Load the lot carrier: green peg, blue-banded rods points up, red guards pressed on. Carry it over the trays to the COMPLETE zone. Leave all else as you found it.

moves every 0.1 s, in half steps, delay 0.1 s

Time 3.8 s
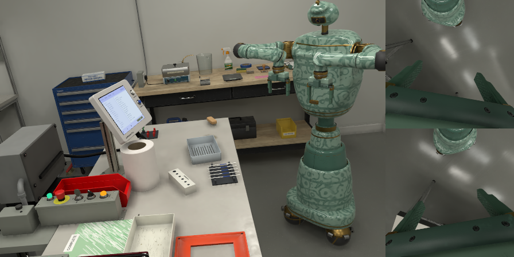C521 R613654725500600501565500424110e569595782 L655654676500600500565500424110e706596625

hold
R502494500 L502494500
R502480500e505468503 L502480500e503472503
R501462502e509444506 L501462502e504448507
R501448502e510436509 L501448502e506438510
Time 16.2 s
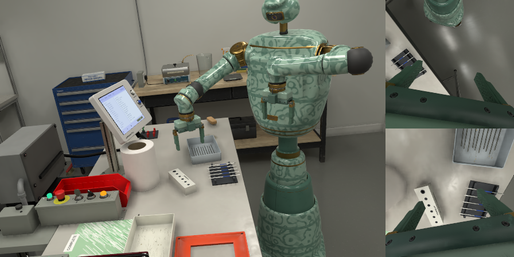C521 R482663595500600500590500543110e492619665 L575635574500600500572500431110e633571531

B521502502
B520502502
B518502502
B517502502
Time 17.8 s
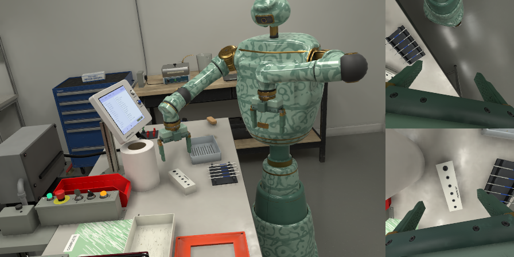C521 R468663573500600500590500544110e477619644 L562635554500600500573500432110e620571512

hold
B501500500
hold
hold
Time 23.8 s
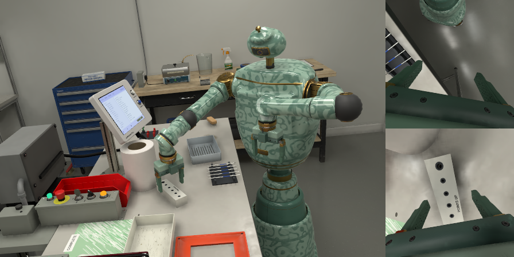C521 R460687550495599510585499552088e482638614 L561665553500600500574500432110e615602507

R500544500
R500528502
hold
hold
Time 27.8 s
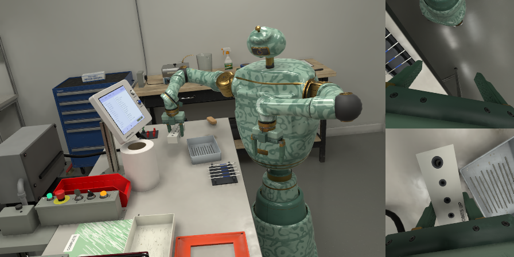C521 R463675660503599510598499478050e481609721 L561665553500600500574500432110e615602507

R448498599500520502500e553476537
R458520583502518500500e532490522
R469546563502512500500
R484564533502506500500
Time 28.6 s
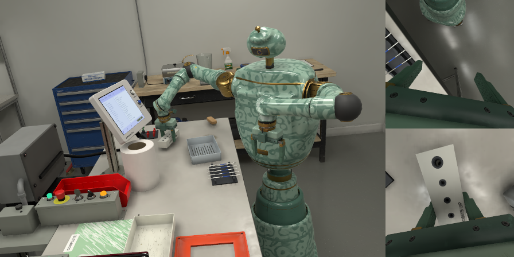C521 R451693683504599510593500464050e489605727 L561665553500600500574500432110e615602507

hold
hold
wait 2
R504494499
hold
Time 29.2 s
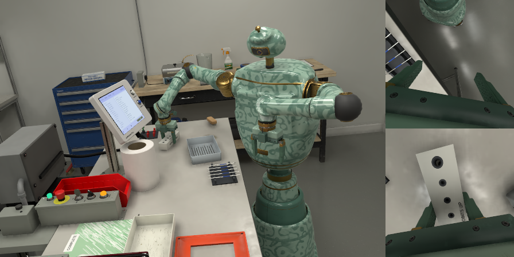C521 R451694682504599510593500464050e489606727 L561665553500600500574500432110e615602507

hold
hold
R500496500
R500500498
R502504499
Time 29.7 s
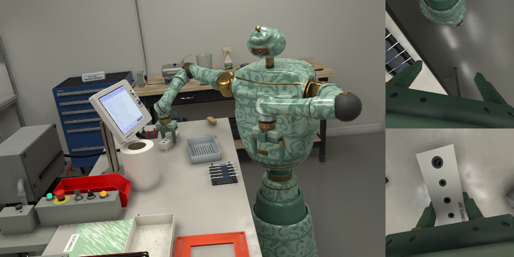C521 R451694682504599510593500464050e489606727 L561665553500600500574500432110e615602507

R502506499
R500506498
R502508499
R500494500
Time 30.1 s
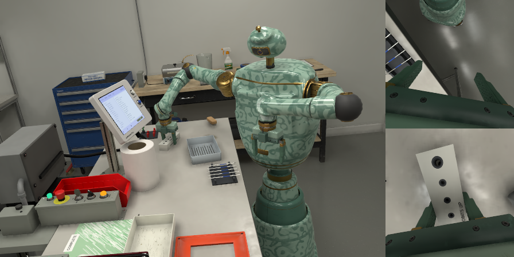C521 R452695682504599510593500464050e488606727 L561665553500600500574500432110e615602507

hold
hold
hold
hold
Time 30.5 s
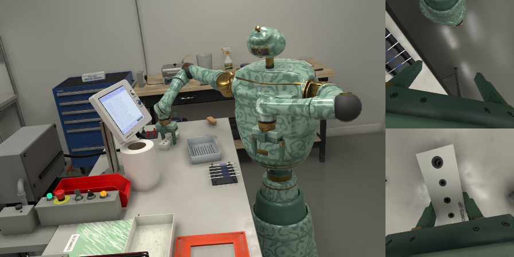C521 R451695682504599510593500464050e488606727 L561665553500600500574500432110e615602507

hold
R502500499500500500526
hold
hold
R500500502
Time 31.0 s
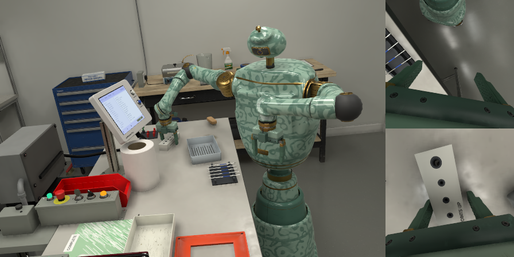C521 R452695682504599510593500464076e488606727 L561665553500600500574500432110e615602507

hold
hold
hold
hold
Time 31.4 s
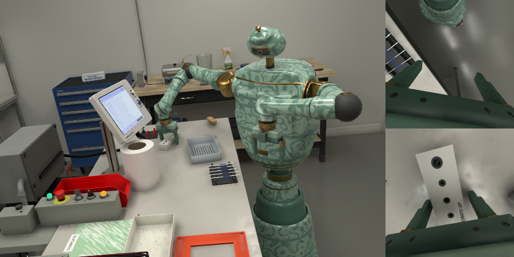C521 R452695682504599510593500464076e488606727 L561665553500600500574500432110e615602507

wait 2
R500496500 L502496500
R500488500e497476497 L502486500e501486502
R500474500e495454495 L502472500e505472505
R501460502500500502500e495444495 L501460502e506460508
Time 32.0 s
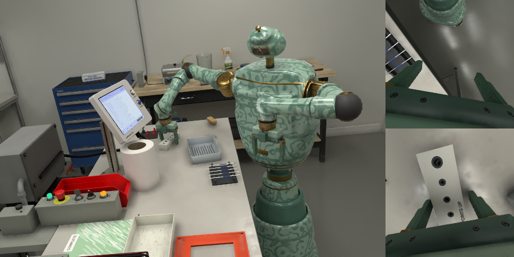C521 R451693682504599510593500464076e487601726 L561663553500600500574500432110e616599507

R502450500e499440498 L501452502e506452510
R502444500e499438498 L500444500e508446510
R500448500e499444498 L500448500e508446510
R500456500e499454498 L500456500e506454508
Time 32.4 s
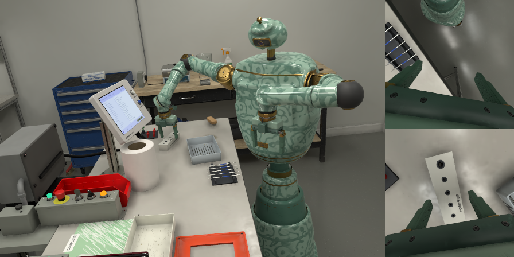C521 R452684682503599510593501464076e487592725 L561654553500600500574500432110e617591509

R500464500e498462500 L500464500e504462507
R500462500e498460500 L500462500e505460505
R500456500e498454500 L500456500e504456507
R502452500e499452498 L502454500e504454507
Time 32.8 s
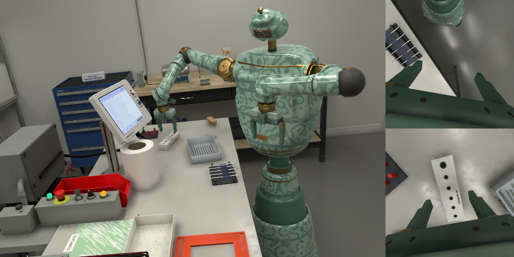C521 R451675682503599510593500464076e487582725 L561645553500600500574500432110e618581510

R502456500e499454498 L502458500e504456507
R502464500e499460498 L500464500e503460505
R500466500e499462498 L500466500e501464504
R500464500e497462497 L500466500e501464504
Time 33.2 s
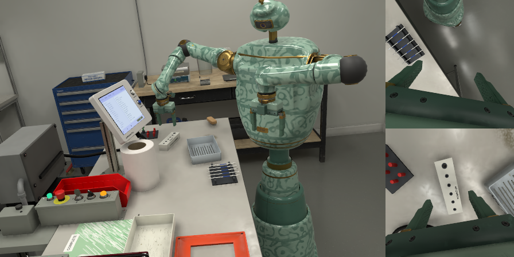C521 R452666682503599510593500464076e486571725 L561635553500600500574500432110e619570512

R500466500e495460497 L500468500e501462504
R500476500e493466494 L500476500e500468502
Re495480495
R500498500500500498500 L500498500
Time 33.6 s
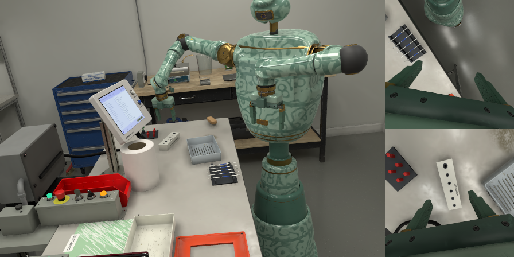C521 R452660682503599510593500464076e486565724 L561630553500600500574500432110e619564512

R500498500
hold
hold
R491500512499510504462
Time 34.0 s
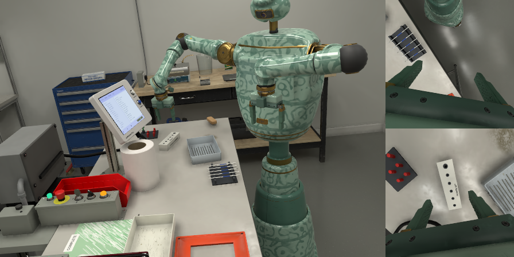C521 R451660682504599510593500464076e485564724 L561630553500600500574500432110e619564512

R478502524496522507500
R468504533496530509500
R462506540495534511500
R461506544495536511500
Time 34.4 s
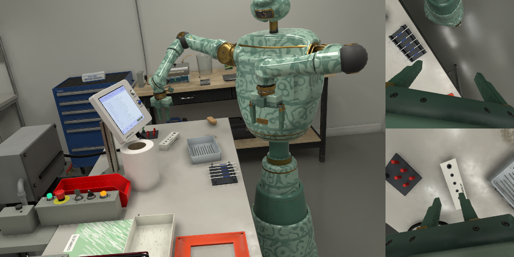C521 R447661686502600508588503452038e486563724 L561630553500600500574500432110e619564512

R461506544495538511500
R459506544495538511500
R459506544495536513500
R459506544495536513500
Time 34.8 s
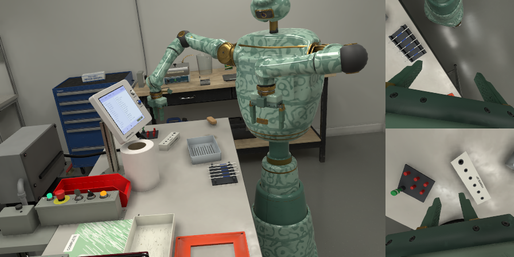C521 R438663696495600505568507427038e487561725 L561630553500600500574500432110e619564512

R461506544495538511500
R461506542495538511500
R459506544497536512500
R459506544497536512500
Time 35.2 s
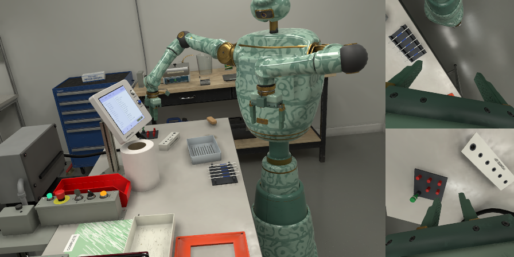C521 R430664705488599503548509413038e487562725 L561630553500600500574500432110e619564512

R461506544495536513500
R461506544495536513500
R459506544495538511500
R461506544495538511500
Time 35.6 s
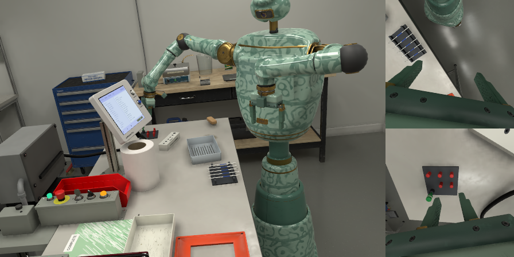C521 R420666715480598505519508402038e485566725 L561630553500600500574500432110e619564512

R461506544497536512500
R461506544497536514500
R463510543495536513500
R469516538495536511500
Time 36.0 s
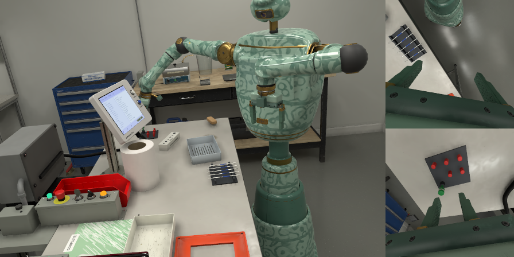C521 R413667723474596507495506400038e484570724 L561630553500600500574500432110e619564512

R475524529495536511500
R484528517498532510500
R494528507498524508500
R498518501499512506500
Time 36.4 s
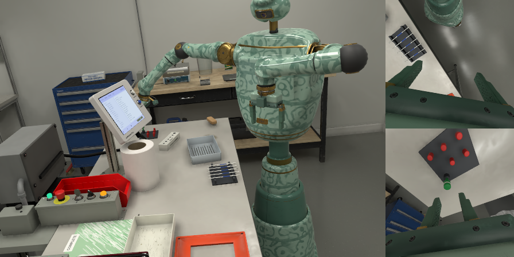C521 R407673730469594512467501406038e482578722 L561630553500600500574500432110e619564512

R500506500500504502500
hold
hold
R501520504
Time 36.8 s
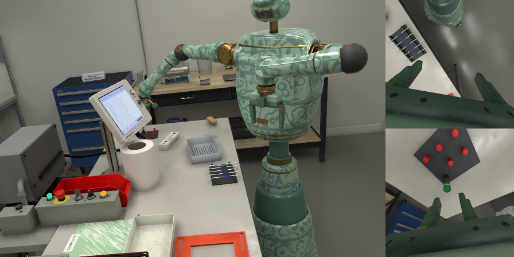C521 R407674730468594512463500407038e482579722 L561630553500600500574500432110e619564512

R501542506
R501552504
R500546502
R502526500
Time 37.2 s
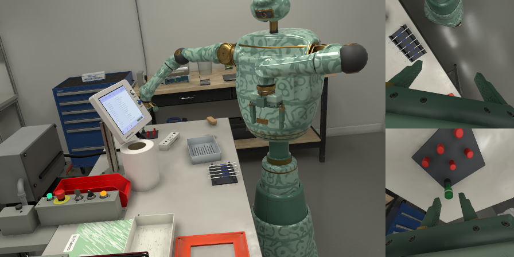C521 R407681731468594512464500407038e481585721 L561630553500600500574500432110e619564512

R502508500
hold
R500498500500500500462
R500498500
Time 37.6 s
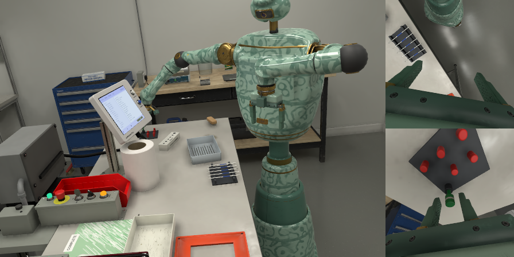C521 R407685731468594512464500407038e481588720 L561630553500600500574500432110e619564512

hold
hold
hold
hold
R502472499
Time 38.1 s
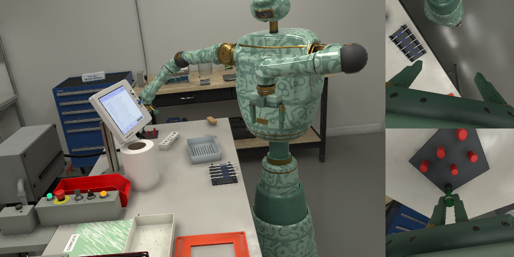C521 R407685731468594512464500407017e481588720 L561630553500600500574500432110e619564512

R509446496
R534440479
R563452459500500500500
R580464449
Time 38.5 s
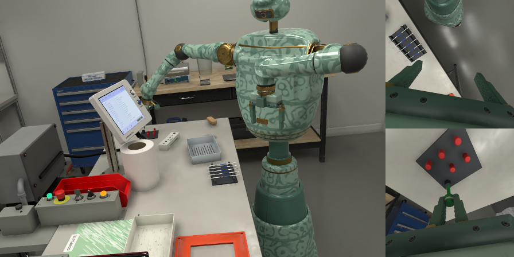C521 R414674726467594513464500407017e483572723 L561630553500600500574500432110e619564512

R585474446500500500500e518424502
R587486442e518442502
R587494442
R587498442500500498500
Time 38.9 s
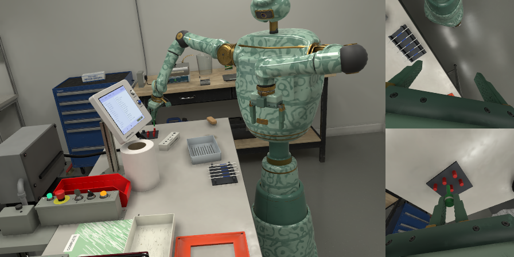C521 R429671716467594513464500407017e486561723 L561630553500600500574500432110e619564512

R587500442
R587504442
R583510443
R569516452500500500500
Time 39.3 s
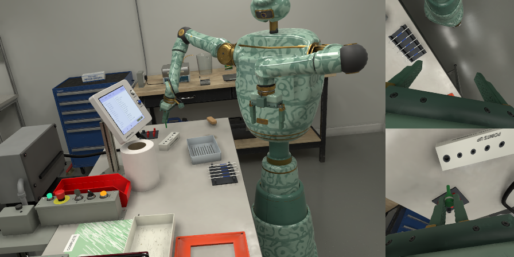C521 R448671704468594513464500407017e489557725 L561630553500600500574500432110e619564512

R551520467
R527514482
R510506494
hold
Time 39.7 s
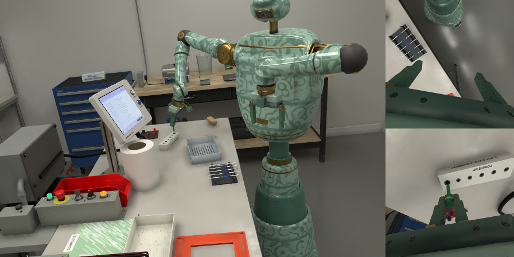C521 R457674698468594513464500407017e488561726 L561630553500600500574500432110e619564512

hold
hold
hold
R500500502
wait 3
R500502500
R500506500
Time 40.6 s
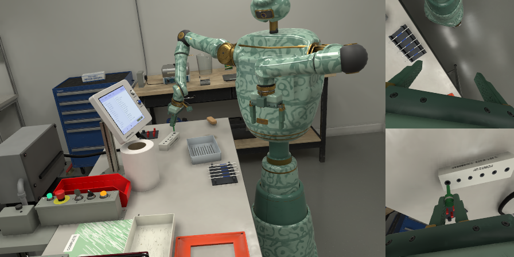C521 R457674698468594513464500407017e488561726 L561630553500600500574500432110e619564512

R502510500
R502510499
R502510499
R502512500
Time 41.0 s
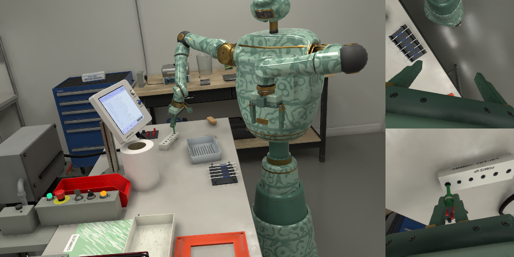C521 R457676698468594513464500407017e488562726 L561630553500600500574500432110e619564512

R501512502
R500510500
R500512498
R500512498
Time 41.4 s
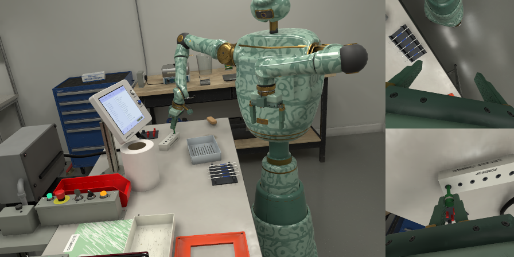C521 R457679698468594513464500407017e487565726 L561630553500600500574500432110e619564512

R502512499
R502510500
R500510500
R500510500
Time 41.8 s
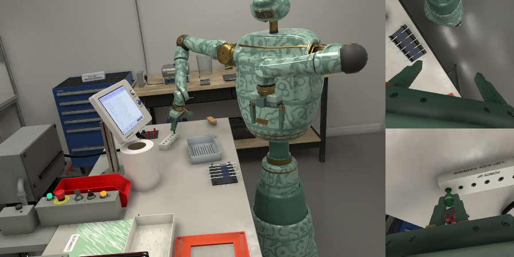C521 R457681698468594513464500407017e486567725 L561630553500600500574500432110e619564512

R500512498
R500512498
R502510499
R502508500
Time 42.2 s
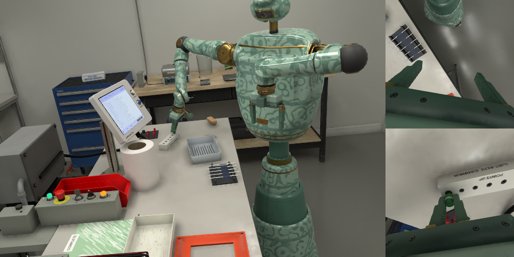C521 R457684698468594513464501407017e485569725 L561630553500600500574500432110e619564512

hold
R500502500
hold
hold
R500500500500500500515
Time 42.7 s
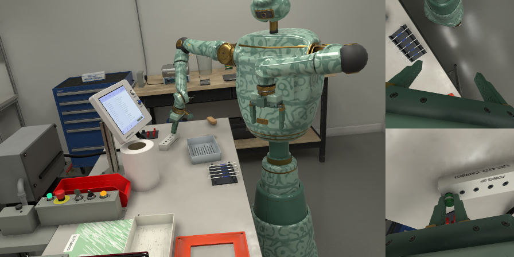C521 R457685698468594513464501407017e485570725 L561630553500600500574500432110e619564512

hold
hold
hold
R502488499
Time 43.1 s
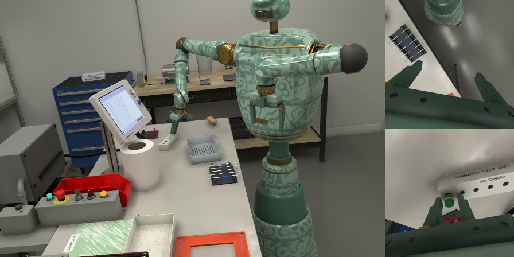C521 R457685698468594513464501407032e485570725 L561630553500600500574500432110e619564512

R506462493
R514448475497498493500
R535466438496494481500
R552488408496490472486
